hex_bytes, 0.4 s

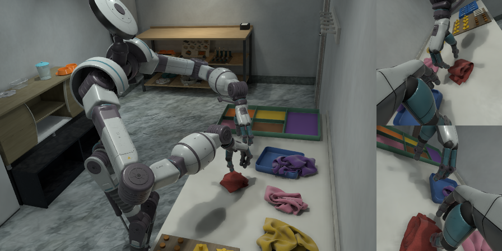R 167 922 1363, 1 100 0, 84 -1 54, 44, tips 22 24 153, 30 89 155, 6 89 154. L 215 873 1540, 0 100 0, -23 0 97, 89, tips 21 -3 153, 30 -113 155, 5 -113 154. Base. Camera 1024, -3 45 89, 100 7 0

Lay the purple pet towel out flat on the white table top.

6F95516D17F8801939A4F8038117FD8008008008008008008008008008008008003EA800800800800800800800800800800800800
